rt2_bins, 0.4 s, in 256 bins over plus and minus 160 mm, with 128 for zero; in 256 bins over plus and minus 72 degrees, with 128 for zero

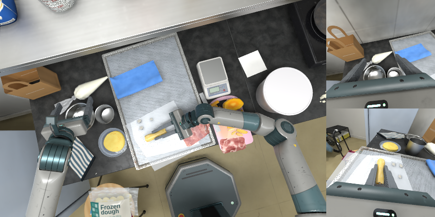R 574 200 26, -13 85 -50, 99 15 0, 23. L 770 464 222, 70 -3 -72, -5 -100 0, 110. Camera 588 154 965, 10 -2 -99, -25 -97 -1

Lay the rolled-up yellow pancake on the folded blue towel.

0 140 127 160 128 127 124 210 128 128 128 128 128 128 35
